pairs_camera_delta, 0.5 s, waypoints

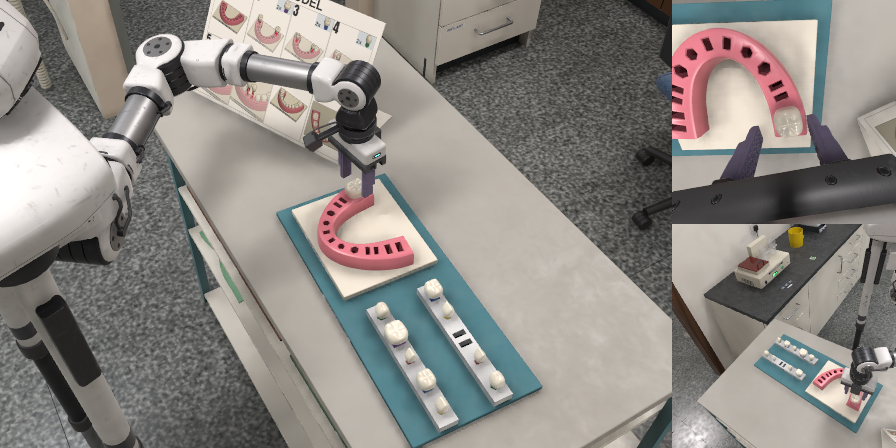R 38 -81 1431, 2 65 76, -60 -60 53, 54. Base. Camera 1121, -1 -65 -76

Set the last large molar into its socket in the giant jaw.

position x=+27 y=+91 z=-96 rotation rx=-0.3 ry=-22.7 rz=-26.1 | base forward=+0 left=+0 turn_left=+0.0
